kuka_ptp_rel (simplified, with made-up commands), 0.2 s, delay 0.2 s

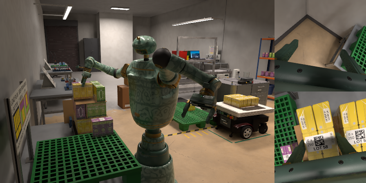R joints 133 112 -101 114 -138 117 -25, 331 -578 507, 35 -8 -93, -23 -97 0, 75. L joints 129 26 87 135 55 131 -17, 221 558 515, 74 16 -66, 21 -98 0, 110. Torso joints 320. Base. Camera 957 1131 838, -57 -80 -22, -82 58 0

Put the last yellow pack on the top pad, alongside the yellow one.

R: PTP_REL {A1 0.13, A2 1.05, A3 -2.27, A4 0.55, A5 0.08, A6 -3.03, A7 1.28}
R: GRIP(89.7)
L: PTP_REL {A1 0.10, A2 -0.14, A3 -0.11, A4 0.21, A5 -0.08, A6 -0.02, A7 -0.09}
